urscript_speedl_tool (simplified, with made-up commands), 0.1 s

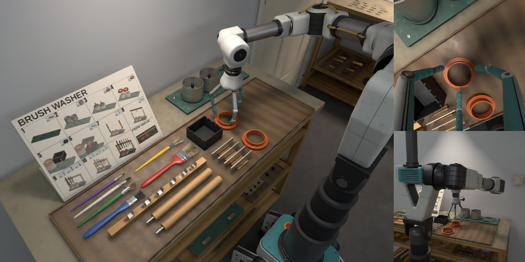R 138 801 877, 0 100 0, 96 0 -29, 88, tips 0 -50 200, 43 25 200, -44 25 200. Base. Camera 851, 1 72 70, 100 -2 0

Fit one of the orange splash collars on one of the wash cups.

speedl(in_tool([0.003, 0.006, 0.030, 0.00, 0.00, 0.00]), a=5)
rq_move(127)
set_thumb([0.000, 0.000, 0.000])
set_index([0.000, 0.000, 0.000])
set_middle([0.000, 0.000, 0.000])
set_base([0.000, 0.000, 0.00])
